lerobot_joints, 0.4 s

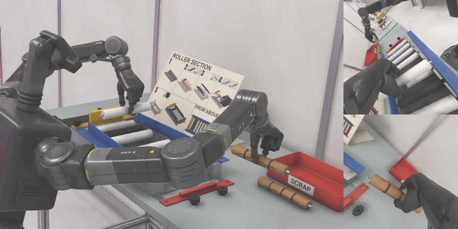R joints 129 58 -98 76 94 -69 10, 643 -390 949, 0 1 -100, 99 14 0, 15, tips 16 25 124, 16 66 125, 7 45 63, -10 43 56, -22 41 51. L joints 125 43 -87 91 129 -78 -39, 505 119 966, 0 0 -100, 1 100 0, 15, tips 15 -26 124, 15 -67 125, 7 -45 63, -10 -42 56, -22 -42 51. Torso joints 125. Base. Camera -509 -1389 1598, 59 73 -33, 79 -61 6
{"right_j1.pos": 129.2, "right_j2.pos": 58.4, "right_j3.pos": -97.7, "right_j4.pos": 75.7, "right_j5.pos": 93.7, "right_j6.pos": -69.1, "right_j7.pos": 9.9, "right_grip.pos": 15, "right_thumb_x.pos": 15.9, "right_thumb_y.pos": 25.5, "right_thumb_z.pos": 124.0, "right_index_x.pos": 15.8, "right_index_y.pos": 66.1, "right_index_z.pos": 125.4, "right_middle_x.pos": 6.8, "right_middle_y.pos": 44.5, "right_middle_z.pos": 63.0, "right_ring_x.pos": -10.0, "right_ring_y.pos": 42.8, "right_ring_z.pos": 55.7, "right_little_x.pos": -21.7, "right_little_y.pos": 41.4, "right_little_z.pos": 51.0, "left_j1.pos": 124.8, "left_j2.pos": 43.5, "left_j3.pos": -86.7, "left_j4.pos": 91.4, "left_j5.pos": 128.6, "left_j6.pos": -77.6, "left_j7.pos": -39.3, "left_grip.pos": 16, "left_thumb_x.pos": 15.3, "left_thumb_y.pos": -26.1, "left_thumb_z.pos": 124.2, "left_index_x.pos": 15.0, "left_index_y.pos": -66.9, "left_index_z.pos": 125.2, "left_middle_x.pos": 6.6, "left_middle_y.pos": -45.2, "left_middle_z.pos": 62.6, "left_ring_x.pos": -10.0, "left_ring_y.pos": -42.2, "left_ring_z.pos": 56.1, "left_little_x.pos": -22.0, "left_little_y.pos": -42.1, "left_little_z.pos": 50.6, "t1.pos": 125.0, "forward.pos": 0.0, "left.pos": 0.0, "turn_left.pos": 0.0}

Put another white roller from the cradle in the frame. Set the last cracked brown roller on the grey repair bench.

{"right_j1.pos": 124.9, "right_j2.pos": 60.0, "right_j3.pos": -100.6, "right_j4.pos": 73.0, "right_j5.pos": 88.5, "right_j6.pos": -63.2, "right_j7.pos": 14.7, "right_grip.pos": 1, "right_thumb_x.pos": 17.2, "right_thumb_y.pos": 39.4, "right_thumb_z.pos": 120.3, "right_index_x.pos": 17.3, "right_index_y.pos": 53.1, "right_index_z.pos": 121.7, "right_middle_x.pos": 6.9, "right_middle_y.pos": 44.6, "right_middle_z.pos": 62.9, "right_ring_x.pos": -10.1, "right_ring_y.pos": 42.6, "right_ring_z.pos": 55.6, "right_little_x.pos": -21.3, "right_little_y.pos": 41.4, "right_little_z.pos": 51.1, "left_j1.pos": 124.3, "left_j2.pos": 35.4, "left_j3.pos": -88.8, "left_j4.pos": 92.0, "left_j5.pos": 126.2, "left_j6.pos": -69.9, "left_j7.pos": -33.9, "left_grip.pos": 0, "left_thumb_x.pos": 16.4, "left_thumb_y.pos": -40.2, "left_thumb_z.pos": 120.6, "left_index_x.pos": 17.4, "left_index_y.pos": -53.9, "left_index_z.pos": 121.0, "left_middle_x.pos": 6.6, "left_middle_y.pos": -45.2, "left_middle_z.pos": 62.5, "left_ring_x.pos": -10.5, "left_ring_y.pos": -41.7, "left_ring_z.pos": 56.8, "left_little_x.pos": -21.4, "left_little_y.pos": -41.6, "left_little_z.pos": 50.9, "t1.pos": 125.1, "forward.pos": -0.1, "left.pos": 0.0, "turn_left.pos": 0.0}
